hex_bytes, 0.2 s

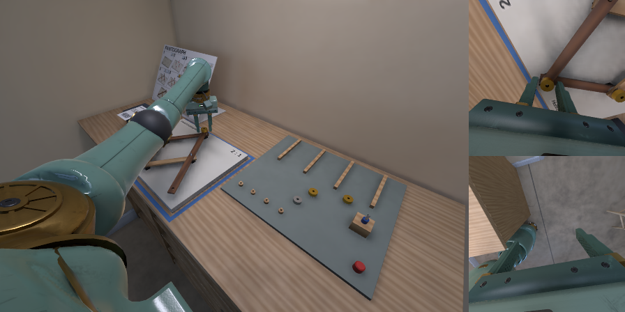R 536 211 -201, 0 100 0, 73 0 -69, 110. L -119 397 656, 0 100 0, -98 0 -18, 36. Base. Camera 1308, 0 63 77, 100 0 0

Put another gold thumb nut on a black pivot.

8008008008008008000008197E96948018007E2AC3800800800
